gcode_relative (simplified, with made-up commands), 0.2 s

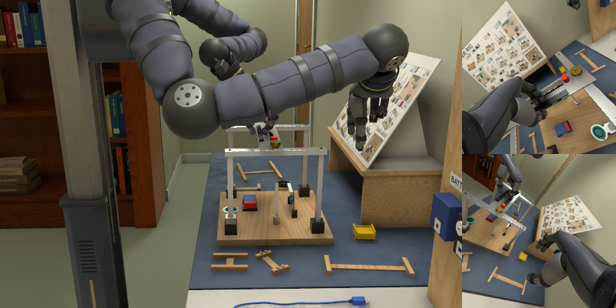R 508 -271 1124, 3 14 -99, 17 97 14, 56, tips 15 11 125, 24 82 126, 7 82 125, -10 40 66, -21 39 59. L 336 -4 1073, 3 -2 -100, -100 0 -3, 15, tips 15 -31 124, 24 -61 126, 7 -61 125, -10 -43 56, -22 -42 51. Base. Camera 251 -1112 1362, 1 95 -30, 100 -2 -2

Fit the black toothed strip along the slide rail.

T1 G91 G1 X0.0 Y0.0 Z0.0 A0.0 B0.0 C0.0 S56.6
T2 G91 G1 X0.0 Y0.0 Z0.0 A0.0 B0.0 C0.0 S14.4
T2 M100 (thumb) -0.1 -0.3 1.0
T2 M100 (middle) -0.1 -1.0 0.6
